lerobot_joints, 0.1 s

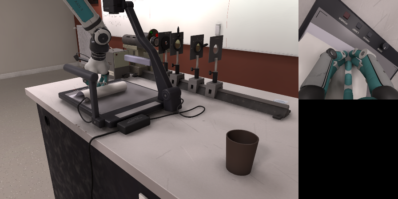R joints 36 55 86 32 40 2, 603 -292 59, 24 24 -94, 46 -88 -11, 16, tips 0 -16 147, 15 -5 147, 9 13 146, -9 13 147, -15 -5 146. Torso joints 871. Camera -420 -603 379, 94 6 -35, 6 -100 -2
{"j1.pos": 36.3, "j2.pos": 55.3, "j3.pos": 86.0, "j4.pos": 31.9, "j5.pos": 40.0, "j6.pos": 1.9, "grip.pos": 10, "thumb_x.pos": 0.0, "thumb_y.pos": -15.9, "thumb_z.pos": 146.7, "index_x.pos": 15.4, "index_y.pos": -5.1, "index_z.pos": 146.6, "middle_x.pos": 9.0, "middle_y.pos": 13.3, "middle_z.pos": 146.3, "ring_x.pos": -9.0, "ring_y.pos": 12.8, "ring_z.pos": 146.6, "little_x.pos": -15.1, "little_y.pos": -5.1, "little_z.pos": 146.3, "t1.pos": 871.4}

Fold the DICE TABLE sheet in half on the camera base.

{"j1.pos": 31.3, "j2.pos": 47.2, "j3.pos": 88.2, "j4.pos": 17.2, "j5.pos": 42.9, "j6.pos": 18.9, "grip.pos": 14, "thumb_x.pos": 0.0, "thumb_y.pos": -19.9, "thumb_z.pos": 146.7, "index_x.pos": 19.4, "index_y.pos": -6.1, "index_z.pos": 146.6, "middle_x.pos": 12.0, "middle_y.pos": 16.3, "middle_z.pos": 146.3, "ring_x.pos": -12.0, "ring_y.pos": 15.8, "ring_z.pos": 146.7, "little_x.pos": -19.1, "little_y.pos": -6.1, "little_z.pos": 146.3, "t1.pos": 871.4}
